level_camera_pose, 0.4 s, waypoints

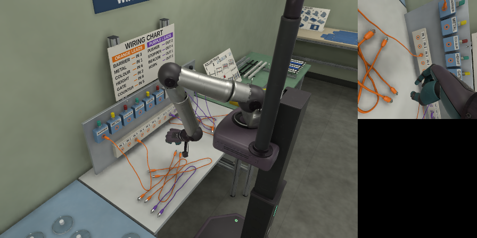R -33 946 1109, 4 82 57, -98 -8 19, 10, tips 15 29 125, 15 64 126, 7 43 74, -10 40 66, -22 39 60. Base. Camera 1055, 0 58 82, 100 0 0
R492736527504582557402492519010t500500500i500500500m500500500r500500500l500500500 B500500500

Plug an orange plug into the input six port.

R493762532508582557403492525009
